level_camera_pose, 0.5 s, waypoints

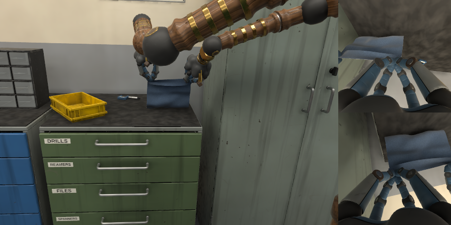R 114 218 1229, -23 63 74, -66 -67 35, 2, tips 0 -10 180, 12 -2 180, -1 12 182, -12 3 180. L -89 214 1218, 11 90 42, -64 38 -67, 2, tips 0 11 180, 8 0 179, -1 -10 180, -13 -3 180. Camera 1344, 1 31 95, 100 -3 0
R528554557477563574434433535002t500500500i500500500m500500500r500500500 L478554555511590542436538433002t500500500i500500500m500500500r500500500

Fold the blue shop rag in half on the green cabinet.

R530565541473584548432449553000t500513493i482501489m501477486r519497489 L479565539512596526435527429000t500486492i484500490m501518489r518503490
